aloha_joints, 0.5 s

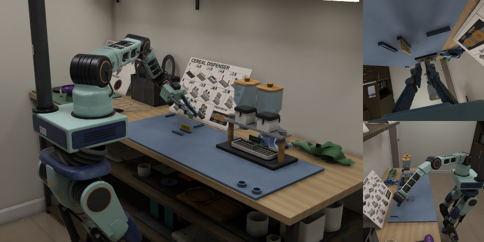R joints -30 80 9 47 -57 101 -40, 579 111 92, -1 -90 -44, 100 -2 0, 14. Torso joints 391. Base. Camera -716 -1325 669, 62 72 -30, 76 -65 1
[-0.517, 1.397, 0.158, 0.818, -0.991, 1.766, -0.695, 0.10, 0.391, 0.000, 0.000, 0.000]

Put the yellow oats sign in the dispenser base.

[-0.618, 1.485, 0.173, 0.678, -0.952, 1.852, -0.683, 0.10, 0.391, 0.000, 0.000, 0.000]
